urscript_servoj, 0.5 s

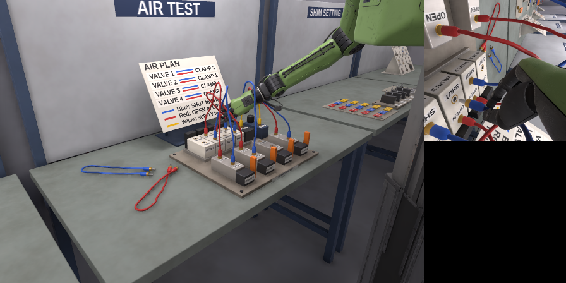R joints -33 55 92 3 -17, 394 -479 999, 62 -52 -59, 61 79 -7, 0, tips 20 38 124, 21 57 125, 6 33 91, -11 40 109. Torso joints 938. Base. Camera 387 609 1361, 5 -92 -39, -100 -6 0
servoj([-0.5796, 0.9530, 1.5981, 0.0461, -0.2958])
rq_move(255)
set_thumb([0.020, 0.038, 0.124])
set_index([0.021, 0.057, 0.125])
set_middle([0.006, 0.033, 0.091])
set_ring([-0.011, 0.040, 0.109])
set_torso([0.938])
set_base([0.000, 0.000, 0.0000])

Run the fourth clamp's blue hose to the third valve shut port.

servoj([-0.5515, 0.9145, 1.6262, -0.0652, -0.3160])
set_thumb([0.021, 0.044, 0.123])
set_index([0.021, 0.050, 0.123])
set_base([0.000, 0.000, 0.0003])
